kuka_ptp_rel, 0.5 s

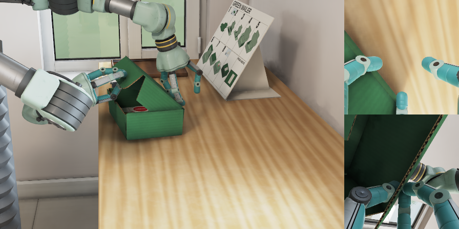R joints 60 22 -112 116 -9 -125 146, 521 -39 934, 96 13 23, -23 -3 97, 2, tips 0 -10 146, 6 7 146, -4 7 146. L joints 90 -11 -115 31 120 -75 -114, 700 -28 863, 31 1 -95, 95 2 31, 63, tips 0 40 146, 34 -19 146, -35 -19 147. Torso joints 330. Base. Camera 237 -1470 1355, 27 90 -34, 96 -29 0

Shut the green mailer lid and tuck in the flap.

R: PTP_REL {A1 1.15, A2 0.14, A3 0.36, A4 1.07, A5 3.91, A6 0.69, A7 -0.37}
R: SET_middle({middle_x -0.9, middle_y -0.2, middle_z 1.1})
L: PTP_REL {A1 -0.17, A2 -0.14, A3 0.05, A4 -0.43, A5 0.03, A6 -0.01, A7 -0.27}
L: GRIP(67.9)
L: SET_index({index_x 1.1, index_y -1.4, index_z 0.7})
L: SET_middle({middle_x 0.0, middle_y -1.0, middle_z -0.1})
